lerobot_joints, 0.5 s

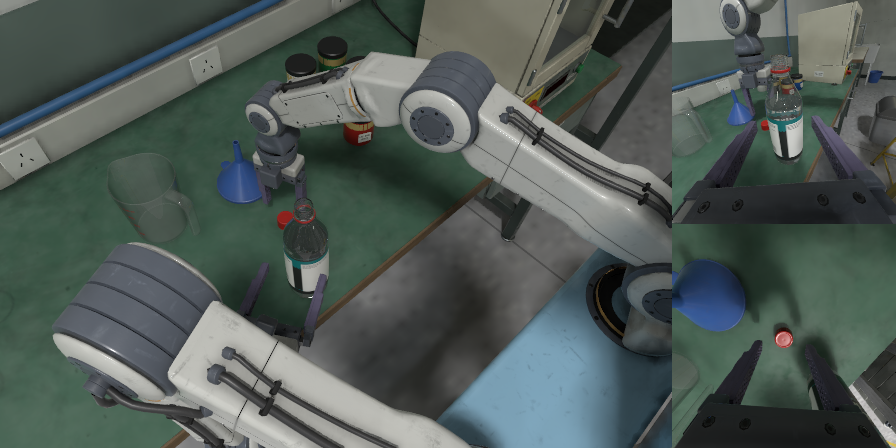R joints -17 66 59 0 55 -97, 830 -21 67, 0 0 -100, -91 -40 0, 63. L joints 24 55 138 104 80 -12, 655 97 160, 56 -80 -22, -82 -58 0, 80. Torso joints 796. Camera 349 302 845, 40 -39 -83, -67 -74 2
{"right_j1.pos": -16.6, "right_j2.pos": 66.2, "right_j3.pos": 58.6, "right_j4.pos": -0.1, "right_j5.pos": 55.4, "right_j6.pos": -97.1, "right_grip.pos": 79, "left_j1.pos": 23.9, "left_j2.pos": 54.9, "left_j3.pos": 137.7, "left_j4.pos": 103.8, "left_j5.pos": 79.9, "left_j6.pos": -12.4, "left_grip.pos": 100, "t1.pos": 796.4}

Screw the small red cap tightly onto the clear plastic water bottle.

{"right_j1.pos": -16.7, "right_j2.pos": 68.5, "right_j3.pos": 57.7, "right_j4.pos": -0.1, "right_j5.pos": 53.8, "right_j6.pos": -97.0, "right_grip.pos": 79, "left_j1.pos": 16.2, "left_j2.pos": 57.2, "left_j3.pos": 134.8, "left_j4.pos": 111.2, "left_j5.pos": 81.3, "left_j6.pos": -11.3, "left_grip.pos": 100, "t1.pos": 796.4}
